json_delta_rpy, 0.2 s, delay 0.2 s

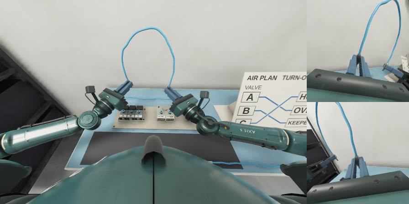R 456 -68 190, 81 58 10, 59 -79 -16, 10. L 474 112 210, 82 -55 15, -57 -81 12, 10. Base. Head 0 48. Camera 108 0 497, 67 0 -74, 0 -100 0

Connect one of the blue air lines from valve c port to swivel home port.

{"right": {"position": {"x": -7.8, "y": 5.2, "z": -16.1}, "rotation": {"roll": -3.4, "pitch": 0.8, "yaw": -3.5}, "grip": 0.00}, "left": {"position": {"x": -11.1, "y": -5.8, "z": -21.4}, "rotation": {"roll": 3.4, "pitch": 2.0, "yaw": 2.4}, "grip": 0.00}}
